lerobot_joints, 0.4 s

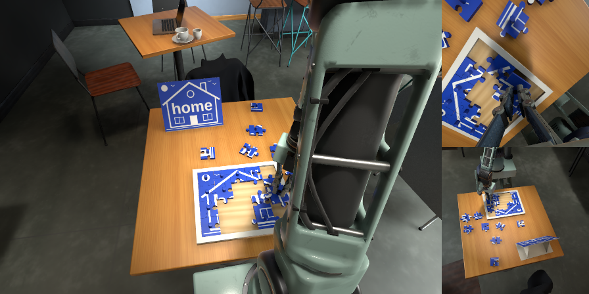R joints -3 16 -29 136 15 39 -2, 299 -108 82, -11 9 -99, -59 -81 -1, 11. Torso joints 280. Base. Camera -4 123 663, 65 -10 -76, -16 -99 0
{"j1.pos": -3.1, "j2.pos": 16.1, "j3.pos": -29.1, "j4.pos": 135.8, "j5.pos": 15.4, "j6.pos": 38.8, "j7.pos": -2.2, "grip.pos": 8, "t1.pos": 280.5, "forward.pos": 0.0, "left.pos": 0.0, "turn_left.pos": 0.0}

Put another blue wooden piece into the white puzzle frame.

{"j1.pos": -3.0, "j2.pos": 19.4, "j3.pos": -30.1, "j4.pos": 136.6, "j5.pos": 18.9, "j6.pos": 35.8, "j7.pos": -5.5, "grip.pos": 0, "t1.pos": 280.1, "forward.pos": 0.0, "left.pos": 0.0, "turn_left.pos": 0.0}
